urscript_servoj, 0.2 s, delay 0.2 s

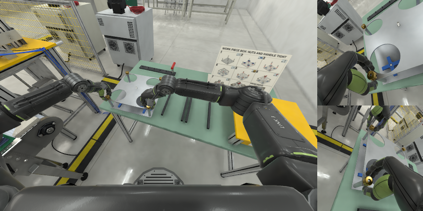R joints 75 21 -87 96 64 -55 21, 476 58 106, -1 -1 -100, 54 84 -1, 29, tips 16 25 124, 24 69 126, 6 69 125, -10 40 66, -21 39 60. L joints 67 63 -75 98 58 -54 36, 549 321 107, 0 0 -100, -100 10 0, 28, tips 15 -26 124, 24 -68 125, 6 -68 125, -10 -40 66, -22 -39 59. Torso joints 430. Base. Head 0 52. Camera 99 2 592, 62 0 -79, 0 -100 0
servoj([1.3112, 0.3698, -1.5102, 1.6725, 1.1121, -0.9552, 0.3723]) # right
rq_move(179) # right
set_thumb([0.016, 0.025, 0.124]) # right
set_index([0.024, 0.069, 0.126]) # right
set_middle([0.006, 0.069, 0.125]) # right
set_ring([-0.010, 0.040, 0.066]) # right
set_little([-0.021, 0.039, 0.060]) # right
servoj([1.1634, 1.0944, -1.3031, 1.7079, 1.0108, -0.9457, 0.6277]) # left
rq_move(182) # left
set_thumb([0.015, -0.026, 0.124]) # left
set_index([0.024, -0.068, 0.125]) # left
set_middle([0.006, -0.068, 0.125]) # left
set_ring([-0.010, -0.040, 0.066]) # left
set_little([-0.022, -0.039, 0.059]) # left
set_torso([0.430])
set_base([0.000, 0.000, 0.0000])
set_head([-0.0009, 0.9024])

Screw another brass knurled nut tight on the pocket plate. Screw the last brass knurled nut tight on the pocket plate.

servoj([1.3068, 0.2972, -1.4480, 1.3720, 1.7240, -1.0396, -0.7038]) # right
rq_move(205) # right
set_thumb([0.015, 0.030, 0.124]) # right
set_index([0.024, 0.063, 0.126]) # right
set_middle([0.006, 0.065, 0.125]) # right
servoj([1.1547, 0.9044, -1.2742, 1.7243, 0.6649, -1.5087, 1.4948]) # left
rq_move(204) # left
set_thumb([0.015, -0.030, 0.124]) # left
set_index([0.024, -0.063, 0.125]) # left
set_middle([0.006, -0.064, 0.125]) # left
set_little([-0.021, -0.039, 0.058]) # left
set_base([0.000, 0.000, -0.0001])
